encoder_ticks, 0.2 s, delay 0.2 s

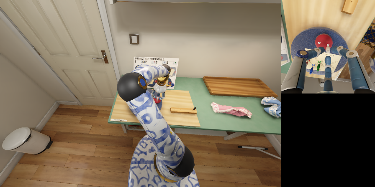R joints -55 44 -73 111 -132 -64 -19, 481 13 940, 0 0 -100, -94 34 0, 23, tips 0 -20 146, 17 10 147, -17 10 146. Torso joints 519. Base. Head 0 50. Camera 17 151 1539, 64 0 -77, 0 -100 0
1426,2549,1220,3307,547,1325,1837,23,0,-20,146,17,10,147,-17,10,146,519,0,0,2048,2047,2620

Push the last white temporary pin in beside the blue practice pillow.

1410,2531,1192,3289,518,1294,1858,23,0,-19,146,17,10,147,-16,10,146,519,0,0,2048,2046,2621
